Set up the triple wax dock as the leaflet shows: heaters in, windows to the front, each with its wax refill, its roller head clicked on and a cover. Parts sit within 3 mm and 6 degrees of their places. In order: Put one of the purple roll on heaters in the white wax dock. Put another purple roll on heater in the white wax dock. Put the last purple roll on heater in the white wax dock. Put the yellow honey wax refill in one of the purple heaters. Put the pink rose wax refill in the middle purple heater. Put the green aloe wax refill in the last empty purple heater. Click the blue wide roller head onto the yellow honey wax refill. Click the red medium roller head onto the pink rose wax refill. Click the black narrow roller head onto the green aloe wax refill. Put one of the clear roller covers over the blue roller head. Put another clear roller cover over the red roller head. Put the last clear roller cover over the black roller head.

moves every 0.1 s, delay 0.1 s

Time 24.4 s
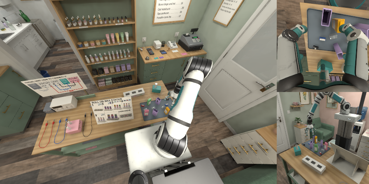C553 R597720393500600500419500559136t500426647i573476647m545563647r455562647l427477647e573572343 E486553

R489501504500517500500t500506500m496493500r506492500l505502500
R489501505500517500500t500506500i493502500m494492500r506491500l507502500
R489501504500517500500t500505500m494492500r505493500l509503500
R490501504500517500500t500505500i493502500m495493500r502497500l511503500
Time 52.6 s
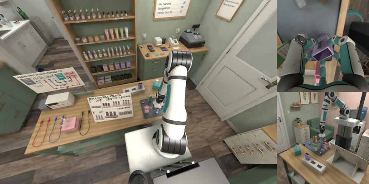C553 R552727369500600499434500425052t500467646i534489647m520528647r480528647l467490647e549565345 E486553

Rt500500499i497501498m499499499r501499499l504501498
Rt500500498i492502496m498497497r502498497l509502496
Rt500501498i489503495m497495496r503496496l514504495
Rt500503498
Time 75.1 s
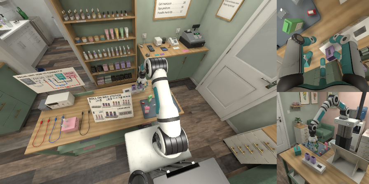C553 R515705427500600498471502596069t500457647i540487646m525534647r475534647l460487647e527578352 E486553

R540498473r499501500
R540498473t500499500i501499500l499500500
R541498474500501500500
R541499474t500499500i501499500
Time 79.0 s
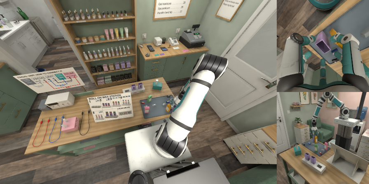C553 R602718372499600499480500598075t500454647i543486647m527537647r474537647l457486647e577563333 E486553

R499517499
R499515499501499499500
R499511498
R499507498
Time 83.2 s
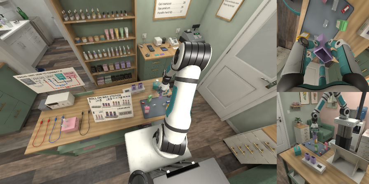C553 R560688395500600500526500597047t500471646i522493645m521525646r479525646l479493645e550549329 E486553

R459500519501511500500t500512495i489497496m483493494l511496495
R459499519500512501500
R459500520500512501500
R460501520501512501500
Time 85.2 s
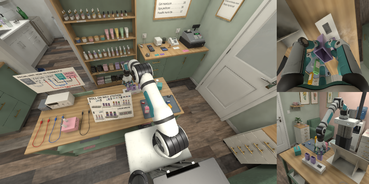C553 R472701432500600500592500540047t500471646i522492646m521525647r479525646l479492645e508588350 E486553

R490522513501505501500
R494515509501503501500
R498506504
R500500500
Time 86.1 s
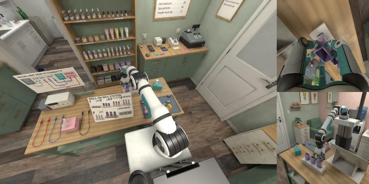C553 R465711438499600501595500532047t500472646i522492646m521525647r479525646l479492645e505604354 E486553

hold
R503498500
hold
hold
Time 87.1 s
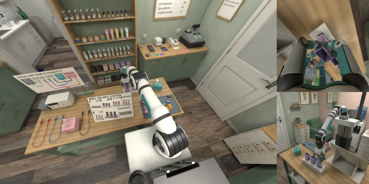C553 R466713437499600501595500532047t500472646i522492646m521525647r479525646l479492645e505604353 E486553

R501505499
R501505499
R501504499
R502503499
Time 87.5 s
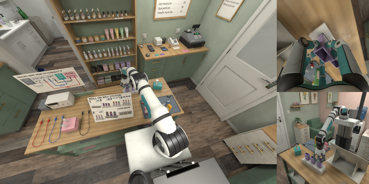C553 R466715437499600501595500532047t500472646i522492646m521525647r479525646l479492645e505605354 E486553

R502504499
R502504499
R501504498
R501504498
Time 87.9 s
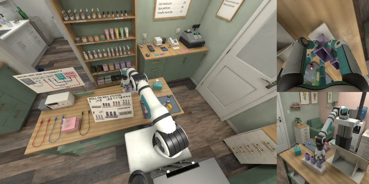C553 R466718437499600502595500532047t500472646i522492646m521525647r479525646l479492645e505607354 E486553

R501504499
R501504499
R502504499
R502504499
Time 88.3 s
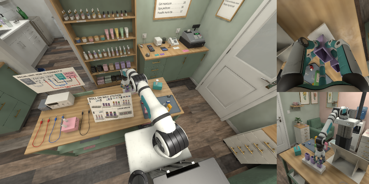C553 R466720437499600502595500532047t500472646i522492646m521525647r479525646l479492645e504609354 E486553

R502504499
R501503499
R501502499l510498496
R501501499
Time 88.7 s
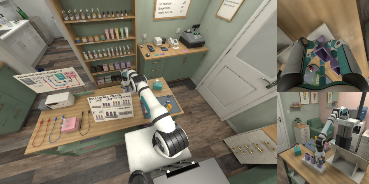C553 R466723437499600502595500532047t500472646i522492646m521525647r479525646l479492645e504611354 E486553

R501502498
R501503498
R501498499
R502498498
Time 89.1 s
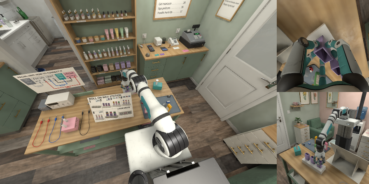C553 R465723438499600502595500532047t500472646i522492646m521525647r479525646l479493645e504612355 E486553

hold
hold
hold
R501499499
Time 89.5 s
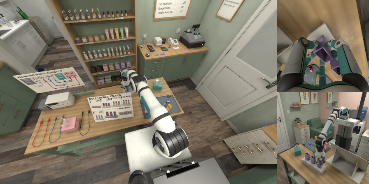C553 R466723437499600502595500532047t500472646i522492646m521525647r479525646l479493645e504611354 E486553

Rt500507497i493499497m491494496r510496497l506499498
Rt500501500i499500500m498499500r502499500l501500500
Rt500499500i501500500m500501500r500501500l499500500
Rm500501500r500501500
Rt500499500i501499500m500501500r500501500l499499500
Rm500501500r500501500l499499500
Rt500496500i504498500m501504500r498504500l496498500
Rt500492500i512495500m503508500r496509500l489496501
Rt500489500i515495500m504513499r494512500l485495501
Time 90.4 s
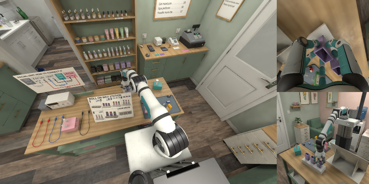C553 R465723437499600502595500532052t500469647i525492646m524526647r477527647l476492646e504612354 E486553

Rt500491500i513496500m504511499r496509500l486496501
Rm502505500r499504500
Rm500499500r501500500l495499500
R502497499t500499500m498497500r502498500
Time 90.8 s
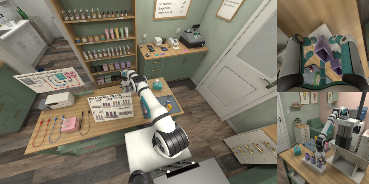C553 R466723437499600502595500532074t500458647i539487646m527538646r472538647l462488647e504612354 E486553

R502494499i501500501m498497500r502497500
R502490499
R501485498r501499500
R501482498
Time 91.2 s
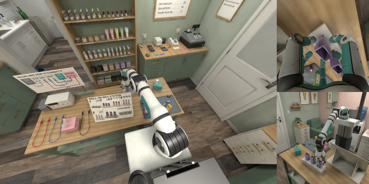C553 R466721437499600502595500532071t500457647i541487647m526535646r474535647l460487647e504610354 E486553

R501481499
R502483499
R502486500
R502491499
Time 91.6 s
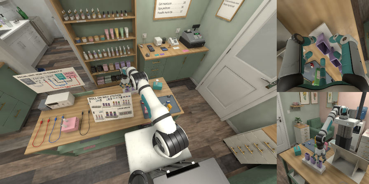C553 R466714437499600502595500532070t500457647i541487647m526535646r475535647l459487647e505604354 E486553

hold
R501498499
hold
hold
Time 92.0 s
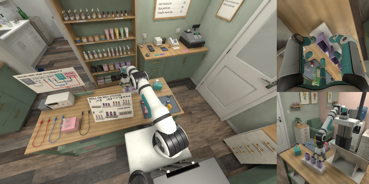C553 R466712437499600502595500532070t500457647i541487647m526535646r475535647l459487647e505602353 E486553

R509496497
R518493494500499500500r501499500
R530489490499499500500
R539488485499499500500
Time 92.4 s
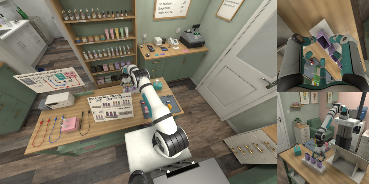C553 R471710436500600501595500532070t500457647i541487647m526535646r475535647l459487647e507598353 E486553

R545487483
R547488481499499499500t500501500i499500500m499499500l501500500
R547490479499499499500
R547493477
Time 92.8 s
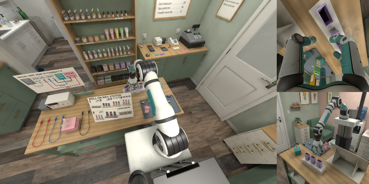C553 R489705428500600500594500534069t500458647i541487647m525534646r475534647l460487647e515583351 E486553

R548495477500499500500
R549495478499498500500i499501500
R548496478i499500500
R546496477500499499500
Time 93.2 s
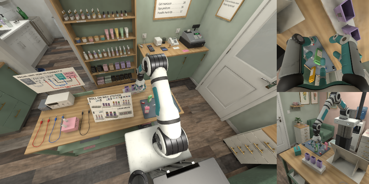C553 R510703419500600500593500535068t500458647i540487647m525534646r475534647l460487647e525571347 E486553

R545496477500499499500
R545497476500499500500t500501500m499499500r501499500l501500500
R545499475500499500500
R545499473
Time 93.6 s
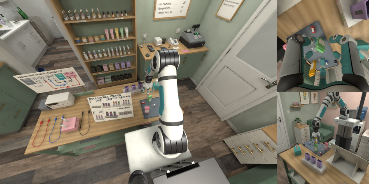C553 R529702409500600501593500537067t500459647i539487647m524533646r476534647l461487647e534563343 E486553

R545499472499499500500
R544499472499498500500i499501500
R544500472
R544500472500499499500
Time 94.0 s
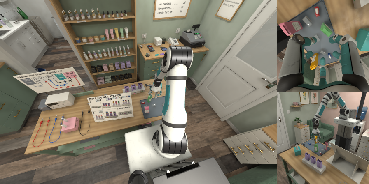C553 R548702398499600500592501539066t500459647i539487647m524533646r476533647l461487647e544557339 E486553

R544500472500499499500
R544500472500499499500
R544501473500499500500
R543503473500498500500
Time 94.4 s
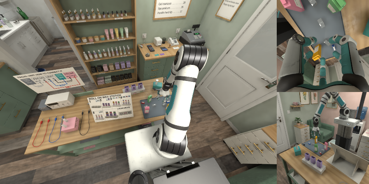C553 R567703386500600500591500540065t500459647i538488647m524533646r476533647l461487647e554554334 E486553

R541507474
R537510476499499499500
R528510481499499499500
R518507487
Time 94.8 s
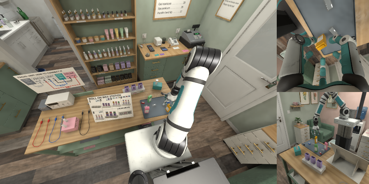C553 R584706376499600500591501542065t500459647i538488647m524533646r476533647l461487647e564554331 E486553

R508503493
R502500497
hold
hold
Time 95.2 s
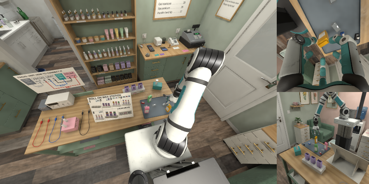C553 R587708374500600500590500543065t500459647i538488647m524533646r476533647l461487647e567555331 E486553

hold
hold
R499499499
R498499499
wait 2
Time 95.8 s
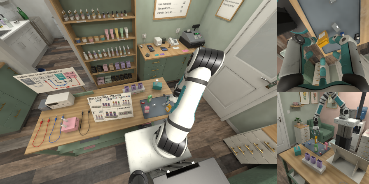C553 R587708374500600500590500543065t500459647i538488647m524533646r476533647l461487647e567555331 E486553

hold
R501502499
R501506500
R500511500501499500500
R500515500
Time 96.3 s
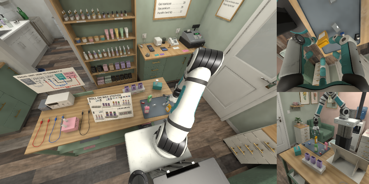C553 R587709374500600500590500543065t500459647i538488647m524533646r476533647l461487647e567556332 E486553

R501517499
R501519499
R500519500
R500517500
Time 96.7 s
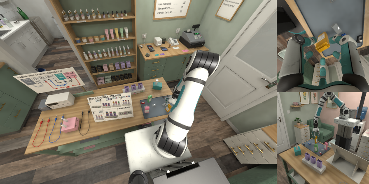C553 R587717374500600500590500543065t500459647i538488647m524533646r476533647l461487647e570561336 E486553

R500512499
R500507499
hold
R499500499
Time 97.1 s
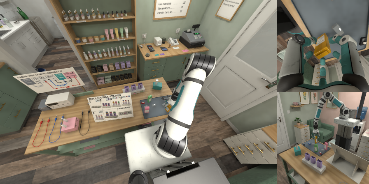C553 R587723374500600500590500543065t500459647i538488647m524533646r476533647l461487647e571566339 E486553

Rt500502500i498501500m499499500r501499500l502501500
Rt500505500i494502500m497496500r503496500l505502500
Rt500508500i491503500m495493500r505493500l508503500
Rt500510500i489503500m494491500r506491500l510503500
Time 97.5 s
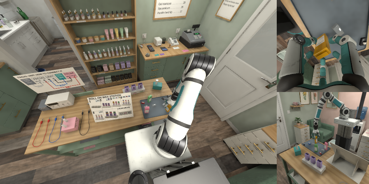C553 R587723375500600501590500543063t500461646i537488647m523532646r477532647l463488647e571566339 E486553

Rt500511500i489503500m493491500r507490500l511504500
Rt500511500i489503500m493490500r507490500l511504500
Rt500511500i499500499m493491500r507491500l500500499
Rt500500499i493502497m499498498r501498498l506501497
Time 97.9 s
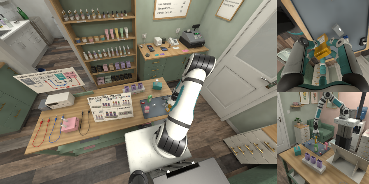C553 R587723375500600501590500543038t500473647i528491648m516522647r484522647l470491648e571566339 E486553

Rt500500497i489503494m498497496r502497496l511502494
Rt500500497i487504494m498497495r502496495l513504494
Rr503496497
Rm498497498r502497498l512503495
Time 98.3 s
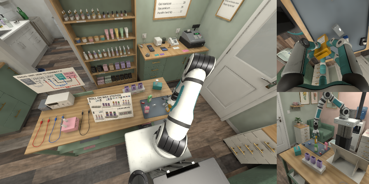C553 R587723375500600500590500543029t500477644i528492647m513518644r487518644l470491647e571566339 E486553

hold
R500499499
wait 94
Rt500501499i486503493m498496498r503496497l514504494
R500497499t500504499i482505492m496493497r505493496l517505493
R500491499t500504498i482505491m495493496l518505492
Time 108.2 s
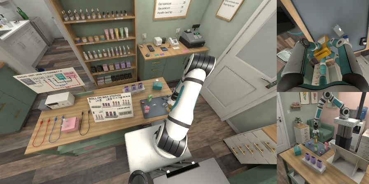C553 R587723375500600501590500543027t500479643i527492647m512518643r488517643l470491646e571566339 E486553

R500483499
R500472499
R499462499r504493496
R497457500500499500500
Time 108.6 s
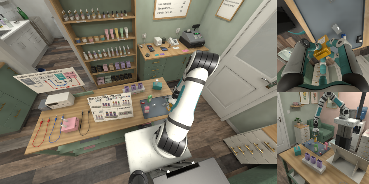C553 R587714374500600501590500543024t500480643i527492646m512517643r488517643l471491646e569561335 E486553

R494456502500498500500
R488457505499496500500
R482460508499495500500
R476467512500492500500
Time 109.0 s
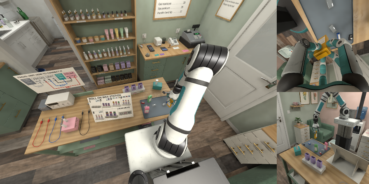C553 R583696377500600500588499547024t500480643i527492646m511517643r488517643l471491646e563549326 E486553

R472474515500490501500m497493497
R467482519499488501500
R464489521500487500500
R462494522500487500500
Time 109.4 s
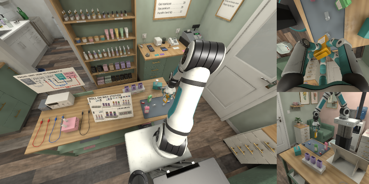C553 R570686384500600500579500561024t500480643i527492646m512517643r488517643l471491646e555544322 E486553

R461498522500486501500
R460499523500486501500
R460498523500486500500
R460498523501486500500
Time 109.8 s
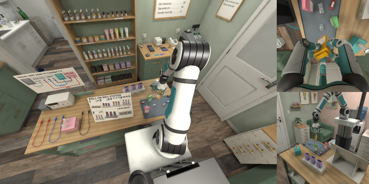C553 R553685394500600499565500576024t500480643i527492646m511517643r489516643l471491646e547546326 E486553

R461498523501485501500t500502499
R461498523500485501500l518506492
R461498523500486501500
R461498523500486500500
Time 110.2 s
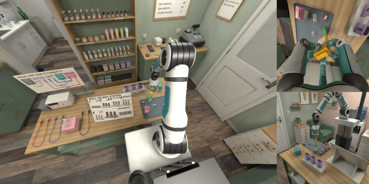C553 R536685405500600500547500588024t500480643i527492646m511517643r489516643l471491646e540550331 E486553

R461497522501486500500
R460497521500485501500l518505492
R460498521500485501500
R460499521499484501500
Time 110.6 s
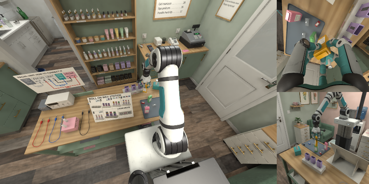C553 R518684414500600499526501596024t500480643i527492646m512516643r489516643l471491646e532556336 E486553

R459499520499484501500
R458500519499483501500
R458501518499483500500
R459501518499483500500
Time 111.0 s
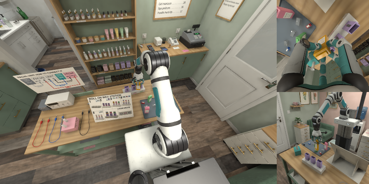C553 R500685423500600497502503600024t500480643i527492646m511516643r489516643l471491646e524564342 E486553

R459500518498484501500
R458500517498485501500
R458502517499487501500
R460505517500490501500
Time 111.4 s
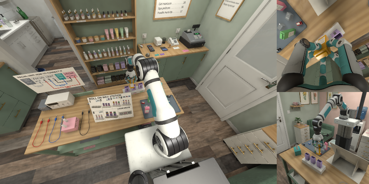C553 R481685431501600494478506597024t500480643i527492646m511516643r489516643l471491646e515577348 E486553

R465506516500493500500
R474506512500496500500i482504492
R484505508m497493496l519505492
R494502504
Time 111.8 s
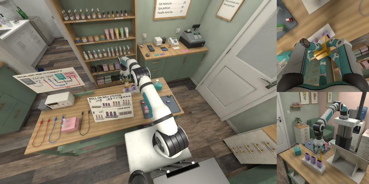C553 R467689437502600493469507595024t500480643i527492647m511516643r489516643l471491646e507594352 E486553

Ri482505492r503494497
hold
Rm497494497
hold
hold
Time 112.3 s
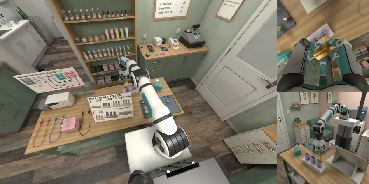C553 R466689438502600494469506595024t500480643i527492647m512516643r489516643l471491646e506597353 E486553

hold
R503498499
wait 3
R501499498
R501500498500501500500r502493496l519504491
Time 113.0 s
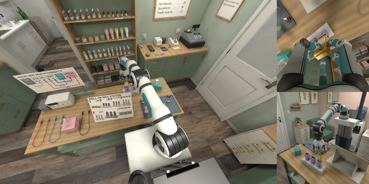C553 R466689438502600494470506595024t500480643i527492647m512516643r489516643l471491646e506597353 E486553

R501501498500502500500
R501502498r502493497l519504492
R501502498r502494497
R501501498l518505492
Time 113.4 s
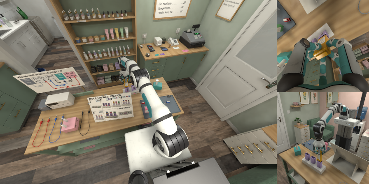C553 R466690438502600494471507596024t500480643i527492647m511516643r489516643l471491646e506598353 E486553

R501501498
R502501499m498493497
R502501499
R502501499
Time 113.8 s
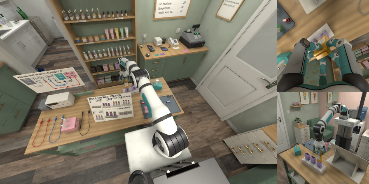C553 R466691438502600494471507596024t500480643i527492647m511516643r489516643l471491646e506598353 E486553

R501502498
R501502499
R501503499
R502504498
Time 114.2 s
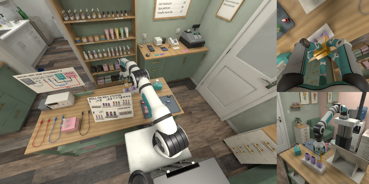C553 R466693438502600494471506596024t500480643i527492647m512516643r489516643l471491646e506599353 E486553

R502504498
R502504499i481505491
R502504499
R502504499
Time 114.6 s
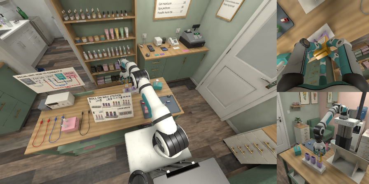C553 R466695438502600494471506596024t500480643i527492647m512516643r489516643l471491646e506600353 E486553

R501504499
R501504499
R502505499
R502505499
